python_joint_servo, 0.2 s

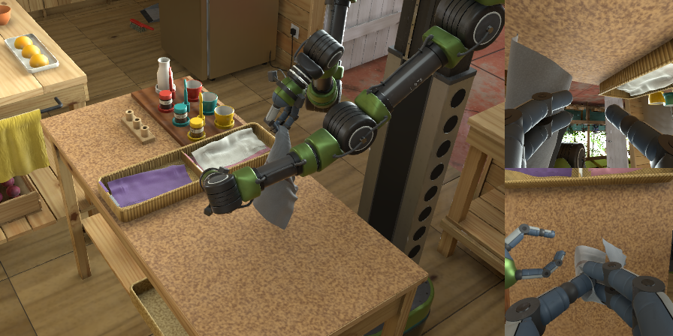R joints -43 20 124 -35 -106 -169, 471 13 327, 12 -19 -97, -99 -11 -11, 0, tips 0 -4 142, 12 3 144, -12 4 145. L joints -8 47 34 63 -97 137, 575 -10 167, -72 -33 -61, 37 -93 7, 33, tips 0 25 145, 12 -25 147, -12 -25 146. Torso joints 676. Base. Camera 1273 999 1183, -47 -63 -61, -82 57 3
right.servo_j([-0.747, 0.358, 2.169, -0.617, -1.848, -2.951])
right.gripper.move(0.000)
right.move_thumb(0.000, -0.004, 0.142)
right.move_index(0.012, 0.003, 0.144)
right.move_middle(-0.012, 0.004, 0.145)
left.servo_j([-0.145, 0.821, 0.597, 1.099, -1.686, 2.399])
left.gripper.move(0.033)
left.move_thumb(0.000, 0.025, 0.145)
left.move_index(0.012, -0.025, 0.147)
left.move_middle(-0.012, -0.025, 0.146)
torso.move(0.676)
base.move(0.000, 0.000, 0.000)

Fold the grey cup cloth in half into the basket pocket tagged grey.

right.move_thumb(0.000, 0.009, 0.135)
right.move_index(0.012, -0.008, 0.139)
right.move_middle(-0.012, -0.008, 0.139)
